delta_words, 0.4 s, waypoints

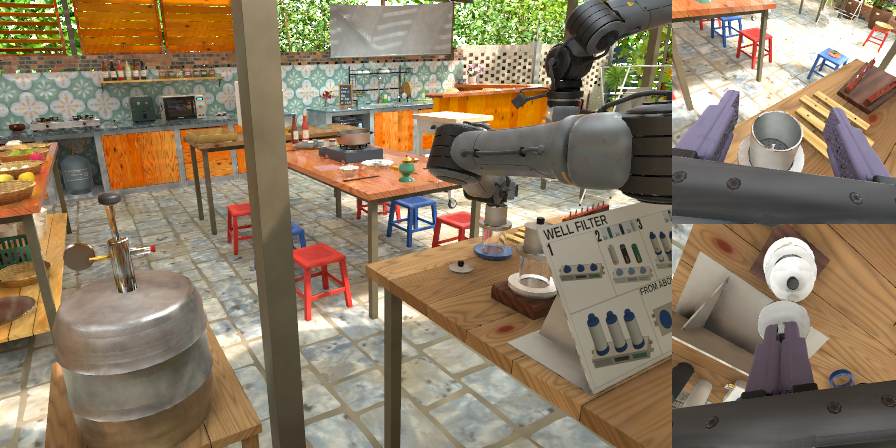R 470 210 1002, 0 100 1, 28 0 96, 5. L 448 343 1296, 35 26 90, 93 0 -36, 78. Base. Camera 1354, -1 32 95, 100 3 0

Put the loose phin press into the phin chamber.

R right 0 close 5 L right 13 down 73 away 33 tipaway 0 B500500500
